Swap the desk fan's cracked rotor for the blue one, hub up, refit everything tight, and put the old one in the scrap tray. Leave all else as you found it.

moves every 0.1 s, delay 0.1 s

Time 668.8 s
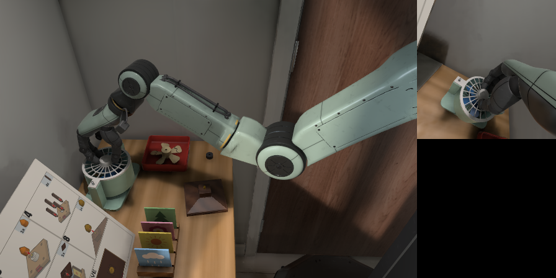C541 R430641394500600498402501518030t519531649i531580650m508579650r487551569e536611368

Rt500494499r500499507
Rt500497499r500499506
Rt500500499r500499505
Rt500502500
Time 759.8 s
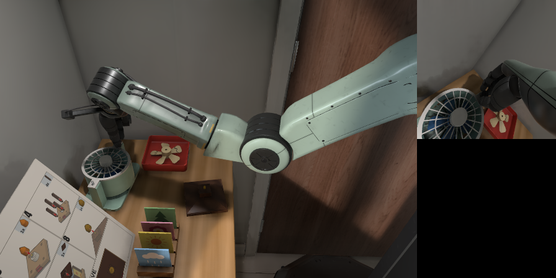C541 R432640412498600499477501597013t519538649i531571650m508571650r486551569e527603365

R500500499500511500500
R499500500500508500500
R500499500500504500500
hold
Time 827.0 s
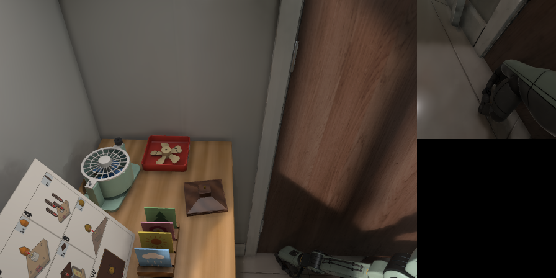C541 R586854424499600499447500585008t522537628i524574630m508554578r487550569e649734360

hold
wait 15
R501496499
R501493498
R499490497
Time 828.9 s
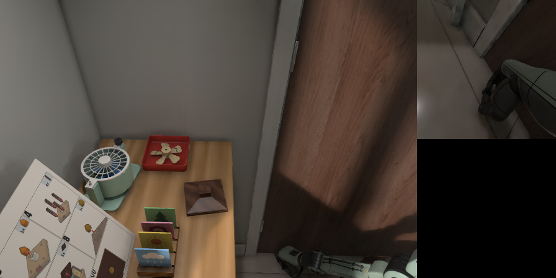C541 R586853424499600499447500585008t522537628i524574630m508554578r487550569e649735360

R497488497
R497486494
R496484492
R495485488500498500500
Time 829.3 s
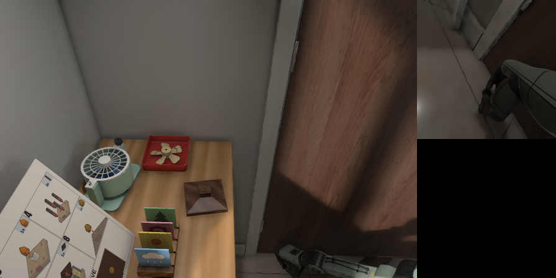C541 R585848422499600499447500585008t522537628i524574630m508554578r487550569e654736355

R494487486500496500500
R493488484500495500500
R492489483500494500500
R490489483500493500500
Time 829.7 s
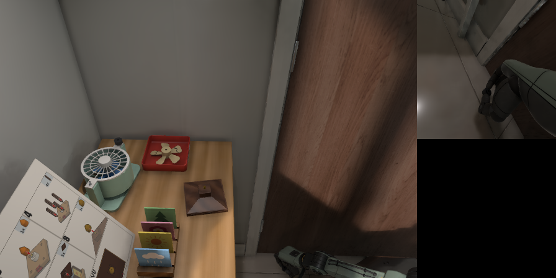C541 R583842416499600499443500582008t522537628i524574630m508554578r487550569e659737349

R491489483500492500500
R491488482499491500500
R492488481499491500500
R492488482500491500500
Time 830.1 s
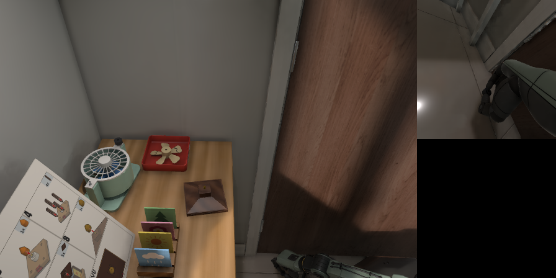C541 R579836408500600499433500575008t522537628i524574630m508554578r487550569e663737346

R492489483500491500500
R492490484499491500500
R491491486499492501500
R492492488499493501500
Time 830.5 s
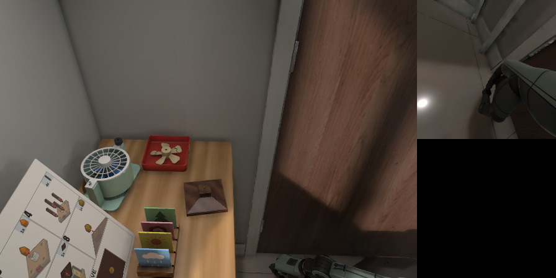C541 R576831401500600499424501565008t522537628i524574630m508554578r487550569e666737343

R494493490499493500500
R495494492500495500500
R496496493500496500500
R498498496
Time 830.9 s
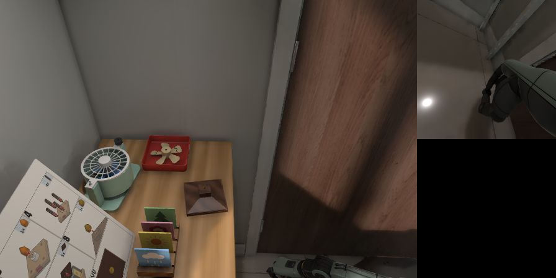C541 R573828396500600500418500557008t522537628i524574630m508554578r487550569e668737343

hold
hold
hold
R500498500
R500495500e500495500
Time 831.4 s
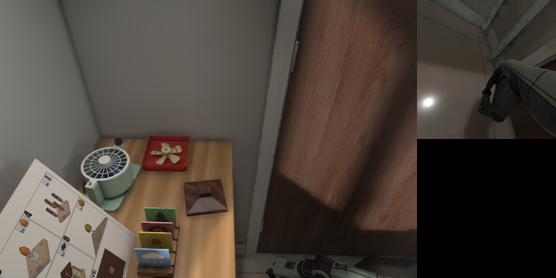C541 R572828395500600499416501555008t522537628i524574630m508554578r487550569e668737342

R500492500i500496499r500501500e500491500
R500489500e499488500
R500487500e500486500
R500483500e500483500
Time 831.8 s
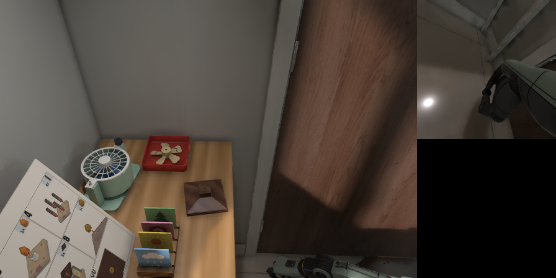C541 R572824395500600499416501555007t522537628i524574630m508554578r487551569e668734342

R500480500e500481500
R500477500e501480499
R500475500e502480499
R500477500e501480499
